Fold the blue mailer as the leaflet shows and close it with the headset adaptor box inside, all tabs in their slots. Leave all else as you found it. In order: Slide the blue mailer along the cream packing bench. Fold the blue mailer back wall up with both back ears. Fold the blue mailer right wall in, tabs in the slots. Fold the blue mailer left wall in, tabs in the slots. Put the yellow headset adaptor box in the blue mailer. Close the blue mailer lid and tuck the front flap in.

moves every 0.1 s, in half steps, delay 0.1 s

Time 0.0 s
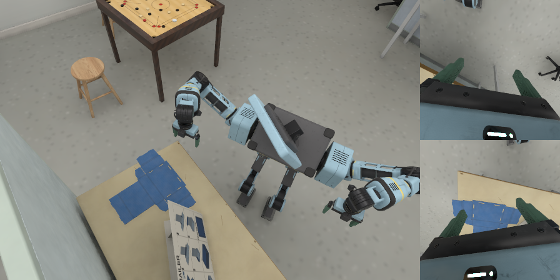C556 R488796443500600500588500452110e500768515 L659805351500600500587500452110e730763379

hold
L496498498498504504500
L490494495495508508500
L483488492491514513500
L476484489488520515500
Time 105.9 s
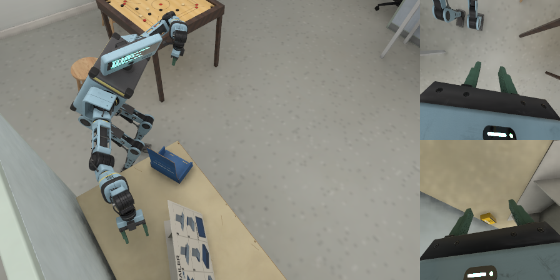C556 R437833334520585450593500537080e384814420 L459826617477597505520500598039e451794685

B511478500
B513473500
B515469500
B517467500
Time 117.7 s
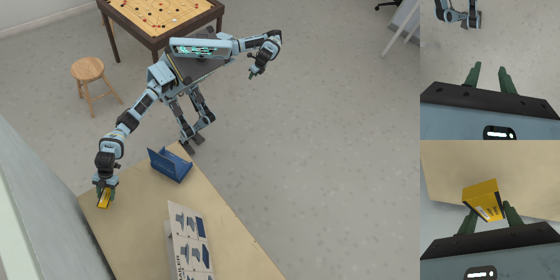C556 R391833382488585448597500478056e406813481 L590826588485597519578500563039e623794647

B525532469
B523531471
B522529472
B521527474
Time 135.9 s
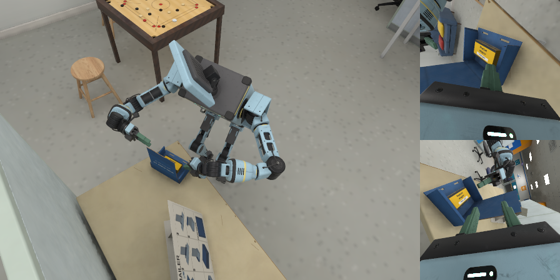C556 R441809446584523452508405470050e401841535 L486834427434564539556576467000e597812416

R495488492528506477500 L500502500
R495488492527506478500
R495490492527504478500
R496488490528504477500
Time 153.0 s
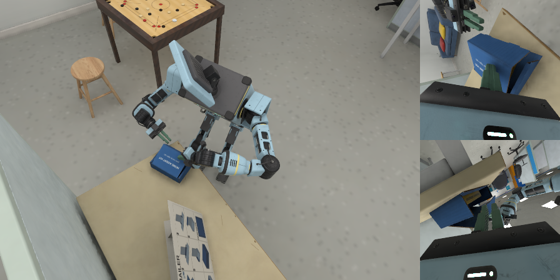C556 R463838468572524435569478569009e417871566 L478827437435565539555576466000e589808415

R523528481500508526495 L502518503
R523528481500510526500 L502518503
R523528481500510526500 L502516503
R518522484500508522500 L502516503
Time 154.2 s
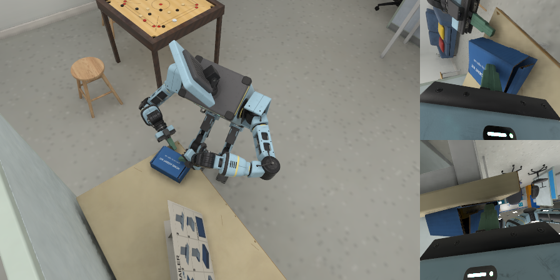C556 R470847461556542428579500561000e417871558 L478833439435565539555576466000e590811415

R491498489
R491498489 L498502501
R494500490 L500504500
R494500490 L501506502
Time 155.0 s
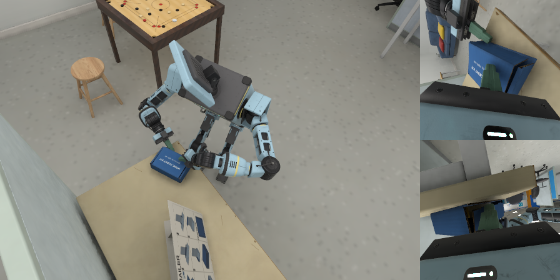C556 R467847458556542429579500561000e416870556 L478834439435565539555576466000e590812415

hold
L500502500
L500506500
L500508500
hold
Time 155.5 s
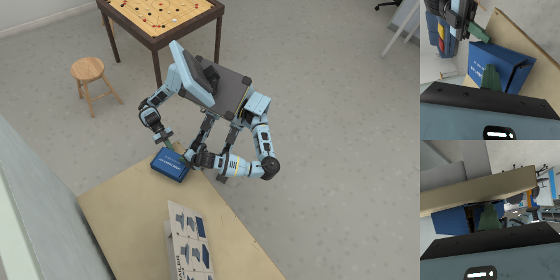C556 R467847458556542428579500561000e416870556 L478834439435565540555576466000e590812415

L500504500
hold
L500504500
hold
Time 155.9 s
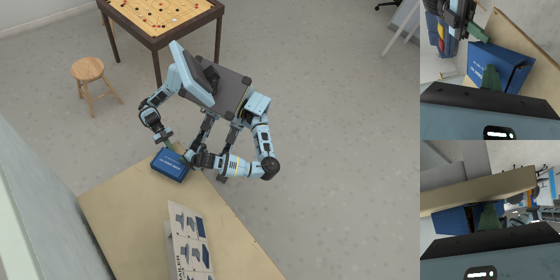C556 R467847458556542428579500561000e416870556 L479835439435565540555576466000e590812415

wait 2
L500502500
R502498499497500502500
R505498497492498505500 L500504500
R508500497488496508500
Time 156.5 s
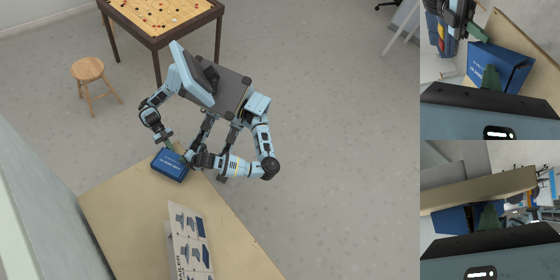C556 R467847458555541428579502562000e416870556 L479835439435565539555576466000e590813415

R510500496486496509500
R510500496485496507500
R510500496485494507500
R507500496490496506500
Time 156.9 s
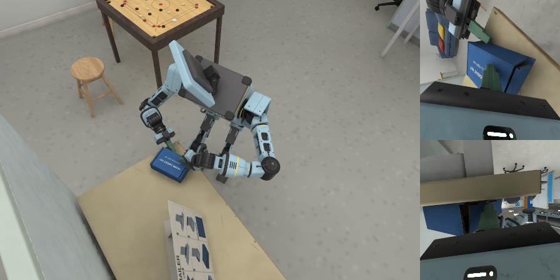C556 R469847457556537426576513563000e417871557 L479835439435565540555576466000e591813415

R502500496
R500500496
R498500497 L500504500
R498500497
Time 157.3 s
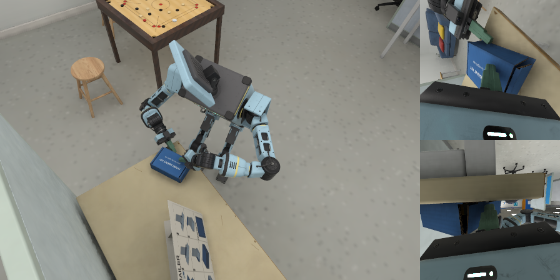C556 R470847456556536425575517564000e418871557 L479835439435565539555576466000e591813415

R498500497
R497500495
hold
R497500495
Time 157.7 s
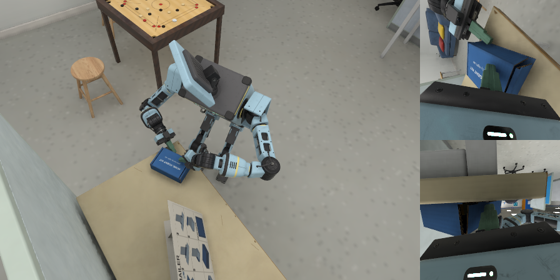C556 R470847456556536425575516564000e417871556 L479835439434564539555576466000e591813415

hold
R497500495
hold
R497500495
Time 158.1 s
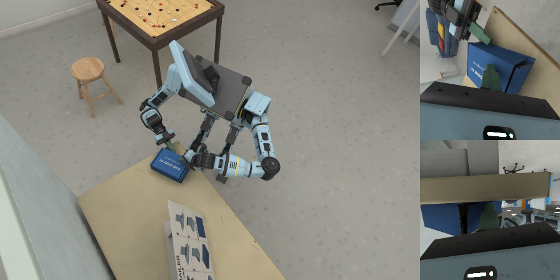C556 R469847455556536425575516564000e417871556 L479835439434564539555576466000e591813415

hold
hold
R496500498
R495500496
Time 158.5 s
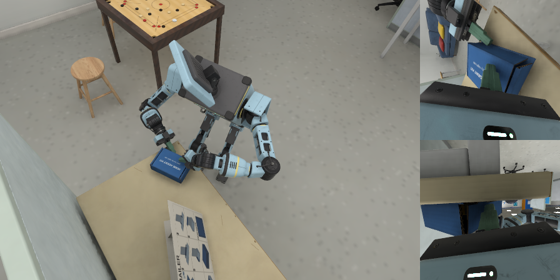C556 R469847455556536425575516564000e417871556 L478835439434564539555576466000e591813415

hold
R498500497
hold
R499500498
R502500499
R506498501500500504500
R512496500504500510500
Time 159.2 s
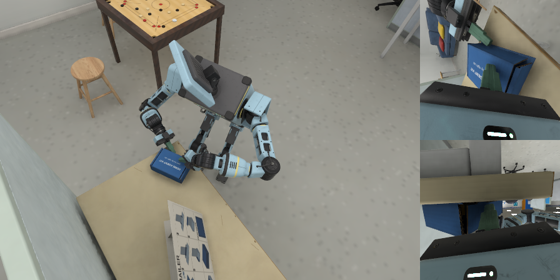C556 R469847455556536425575516564000e417871556 L478835439434564539555576466000e591813415

R515498498507500515500
R514500496507498519500
R511502495508498521500
R512502497510500520500
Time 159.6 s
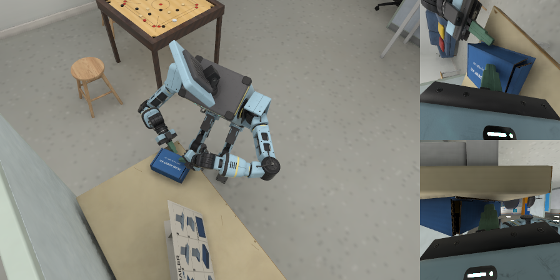C556 R472847454552544427573521565000e416869550 L478835439434564539555576466000e591813415

R514502496508500521500
R517500494508498521500
R520500490509498518500
R525502487508498516500
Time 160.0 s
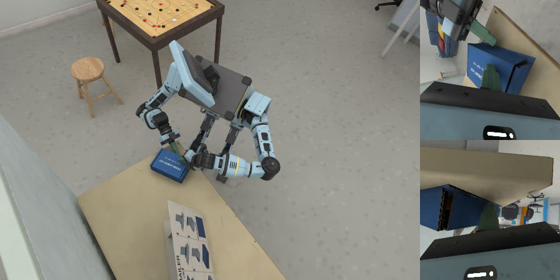C556 R475847453545556431569528567000e415865540 L478835439434564539555576466000e591813415

R530504483506500517500
R531502485507500515500
R526500488505500511500
R516498492
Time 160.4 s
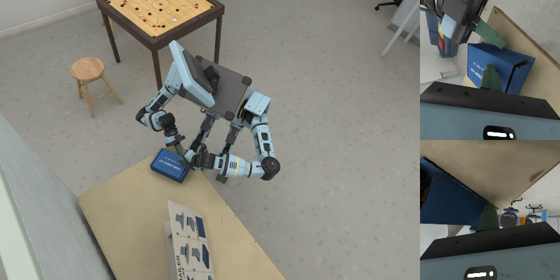C556 R481847450538565434565532569000e418861528 L478835439434564539555576466000e591813415

R505500497501500502500
R500500500
hold
hold
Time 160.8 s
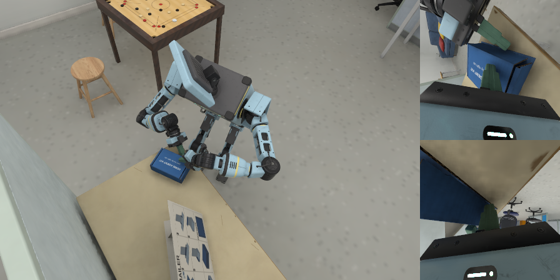C556 R483847449536567435564533570000e419860525 L478835439434564539555576466000e591813415

R499500498
R500502496
R500500496
R498500497
R498500497
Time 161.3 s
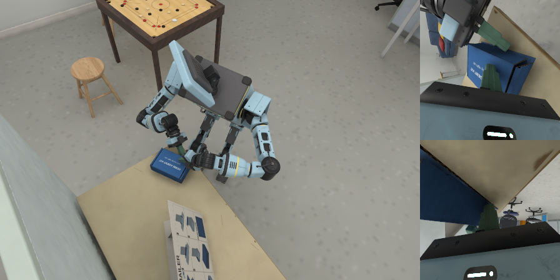C556 R483847449536567435564533570000e419860524 L478835439434564539555576466000e591813415

R498500497
R498500497
hold
R497500495
hold
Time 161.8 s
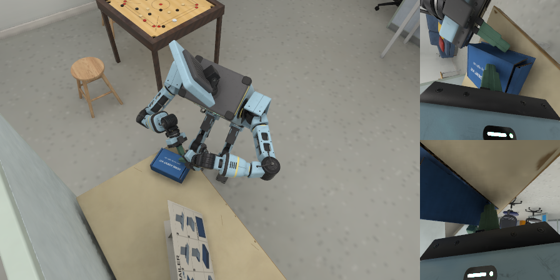C556 R482847448536567435564533570000e419860524 L478835439434564539555576466000e591813415

R497500495
R497500495
R496500493
L499506503
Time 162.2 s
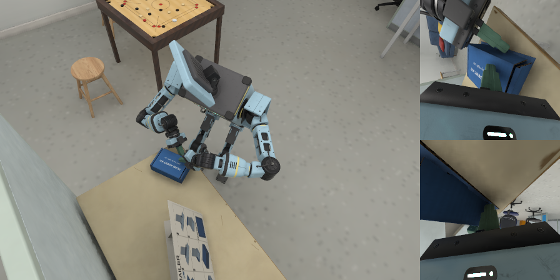C556 R482847448537567435564533570000e419860524 L478835439434564539555576466000e591813415

R497500495
hold
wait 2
L501506502
hold
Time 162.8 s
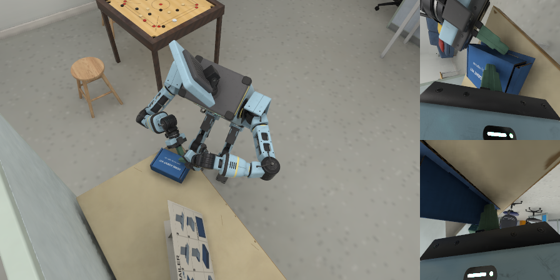C556 R482847447536567435564533570000e419859524 L478836439435565539555576466000e591813415

L501508502
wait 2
R501498502 L498504501
R502496506 L500498500
R500494514 L503492501
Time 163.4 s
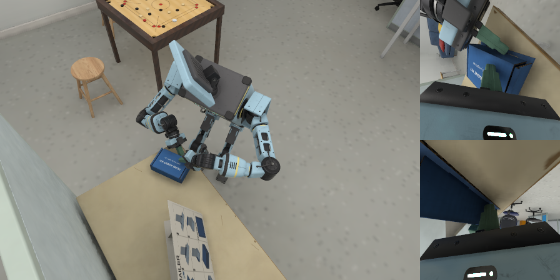C556 R482847447536567435564533570000e419859524 L478836439434564539555577466000e591813415

R496490519 L506484498
R493484526 L512472497
R488480526 L518468498
R492486517 L513478499
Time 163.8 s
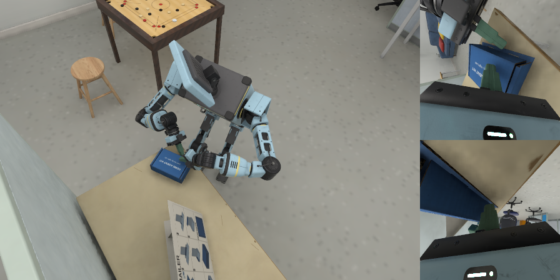C556 R481845451536567435564533569000e417859525 L480833439435565539555576466000e591812415

L504492500
R498500501
hold
R498498501 L500498500500500500514
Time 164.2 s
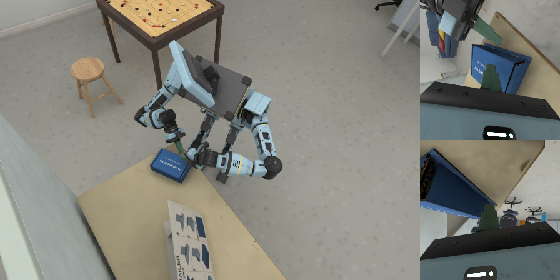C556 R480843453536567435564533570000e416858526 L482830438435565539555576466000e593811416

R494486509 L506486498500500500508
R485470517 L515474498500500500512
R477454527 L524460497
R468446532500500500519e478472500 L527450497500500500516
